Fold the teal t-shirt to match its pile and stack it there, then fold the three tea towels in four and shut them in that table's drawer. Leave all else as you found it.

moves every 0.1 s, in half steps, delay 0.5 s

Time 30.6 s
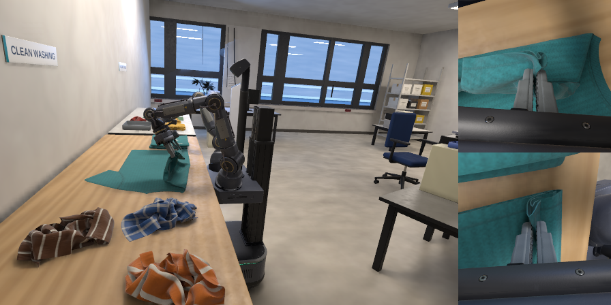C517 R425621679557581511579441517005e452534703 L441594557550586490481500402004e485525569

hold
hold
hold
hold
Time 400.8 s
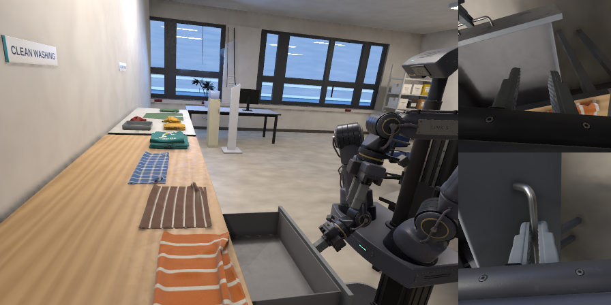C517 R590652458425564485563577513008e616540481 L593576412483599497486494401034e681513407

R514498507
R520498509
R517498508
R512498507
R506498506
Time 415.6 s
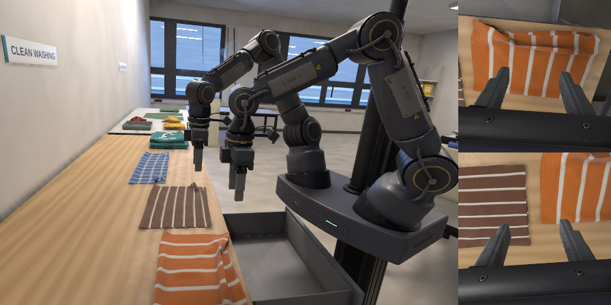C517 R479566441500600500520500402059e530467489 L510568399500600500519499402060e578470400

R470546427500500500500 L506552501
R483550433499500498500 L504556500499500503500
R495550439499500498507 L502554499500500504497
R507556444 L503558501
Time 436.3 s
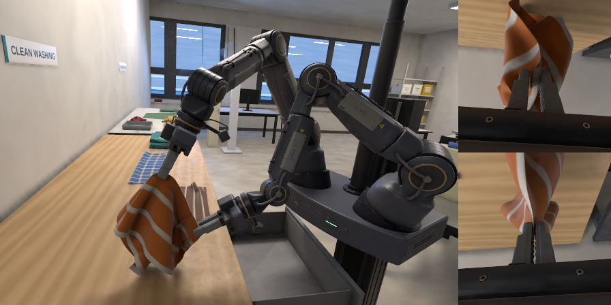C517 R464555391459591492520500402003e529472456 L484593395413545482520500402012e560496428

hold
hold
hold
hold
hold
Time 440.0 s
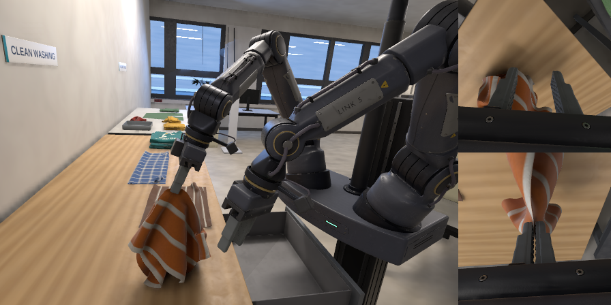C517 R472565393465593493521500402003e529473456 L505576357469595499437478426040e589474359

R518516505501500497500 L489498483495514492500
R510508505 L496498493497508495500
hold
hold
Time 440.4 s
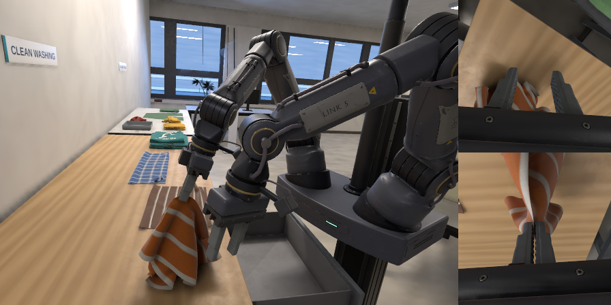C517 R477571394468595493521500402003e529473456 L501575349481598499422484440040e583480355

hold
hold
hold
R501498502
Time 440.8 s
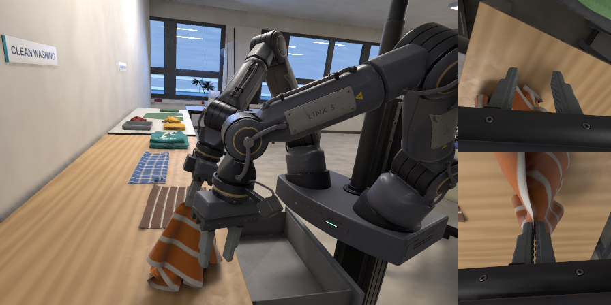C517 R480574395470595494520500402003e529473455 L499575346487599497416487448040e579484354

hold
hold
R509506504
R520514506
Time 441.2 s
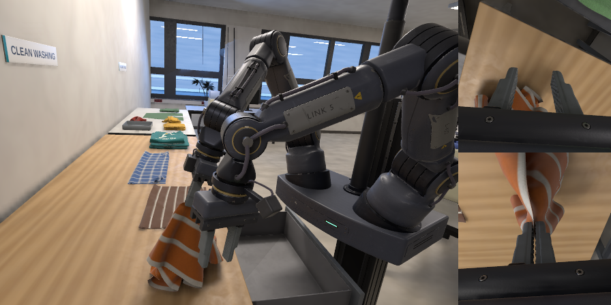C517 R480574395470595494520500402003e529473455 L499575346487599497416487448040e578484354

R530524509501500497500
R535530511
R537532510501500497500
R540534510501500497500
R536534512501500497500
R533536515501500497500
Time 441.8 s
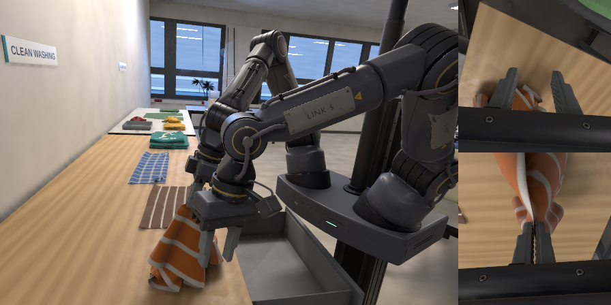C517 R482576396470595494520500402003e530473454 L499576346487599497416487448040e578484354

R532536513501500497500
R531536511501500497500
R530536509500500496500
R531536511501500494500
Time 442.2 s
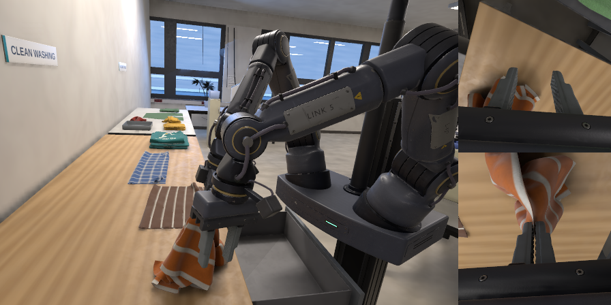C517 R489583397472596494520500402003e531473452 L499575346487599497416487448040e578484354

R531536511
R531538511501500497500
R531540511500500496500 L501498502
R529540512501500494500
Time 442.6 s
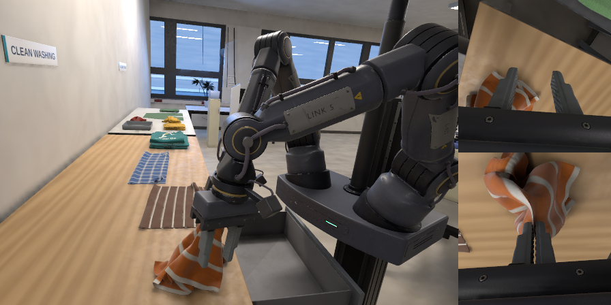C517 R496591400474596495520500402003e532474448 L499575346487599497416487448040e578484354

R526540512501498494500
R526540512501500494500
R525540510500500496500
R524538511501500497500
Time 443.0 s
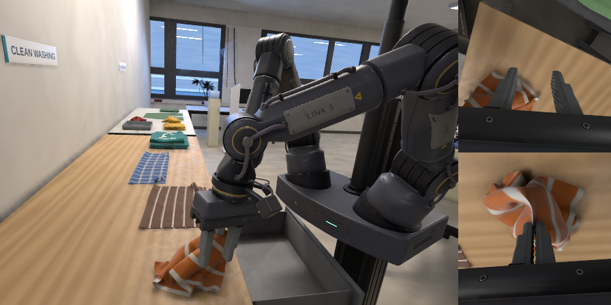C517 R501598402476597495520500402003e533476444 L499576346487599497416487448040e578484354

R520532509501500497500
R513520506501500497500
R507510503
hold
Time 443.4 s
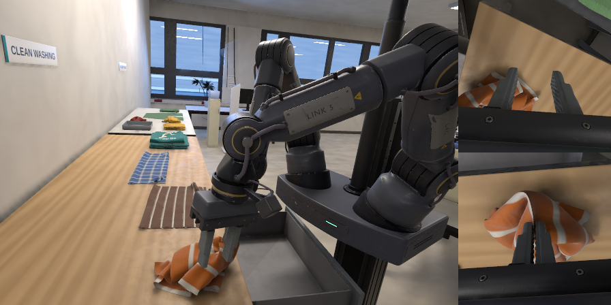C517 R507608404481598496520500402003e533481438 L499575346487599497416487448040e578484354

hold
hold
R501498502500500500523
hold
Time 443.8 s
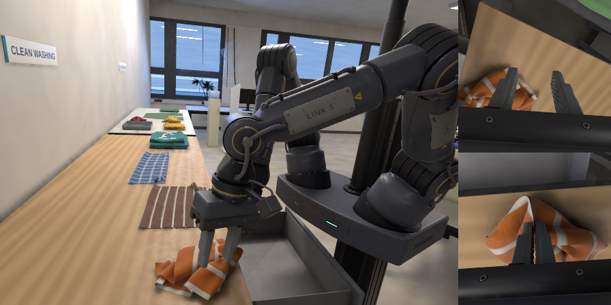C517 R511614405483598496520500402003e533484434 L499575346487599497416487448040e578484354

hold
R501500502
hold
hold
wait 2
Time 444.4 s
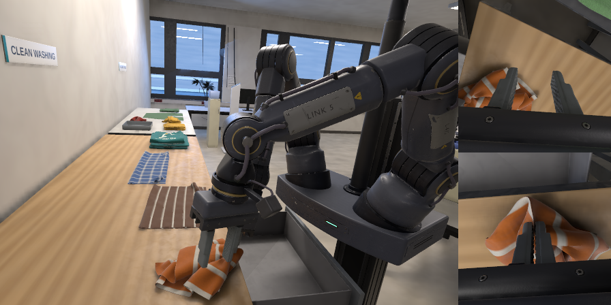C517 R511614405483598496520500402007e533484434 L499575346487599497416487448040e578484354

R501486502500496500503 L501500502
R501462502500488500500 L501504502
R501442502500480500508e487466558 L501506502
R503430501500474500500e486460571 L504510502
R502438503501470502509e487468565 L503510501
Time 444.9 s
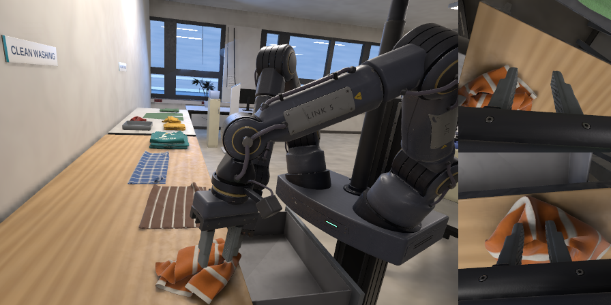C517 R511614405483598496520500402026e533484434 L499575346487599497416487448040e578484354

R501454502504466502500e490480547 L502508499
R498472501506466501500 L500506500498500501500
R497480499506468501500 L501506502
R493480500504468502500 L502506503498500501500
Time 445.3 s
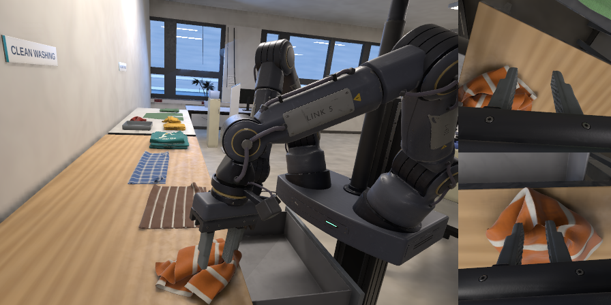C517 R511608405483598495528500404026e532479441 L499576346487599497416487448040e578485354

R492480498504468502500 L501504502
R490482499504468502500 L501504502
R487484499505466504500 L502506499498500501500
R486484500507468503504 L502508499
